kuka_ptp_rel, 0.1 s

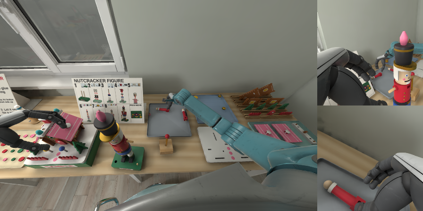R joints 33 27 -35 86 16 -62 58, 575 -222 69, 11 24 -96, 94 -35 2, 38, tips 15 21 124, 24 73 125, 7 73 125. L joints 24 94 -29 122 151 -45 -32, 334 238 333, -25 -62 -74, -75 61 -26, 50, tips 15 -14 124, 24 -80 126, 7 -79 125. Torso joints 418. Base. Head -16 48. Camera 111 -22 623, 64 -18 -74, -28 -96 0

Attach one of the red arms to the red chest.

R: PTP_REL {A1 -0.05, A2 -0.15, A3 0.07, A4 -0.18, A5 -0.05, A6 -0.02, A7 0.22}
L: PTP_REL {A1 0.00, A2 -0.01, A3 0.02, A4 0.03, A5 -0.04, A6 0.02, A7 0.05}
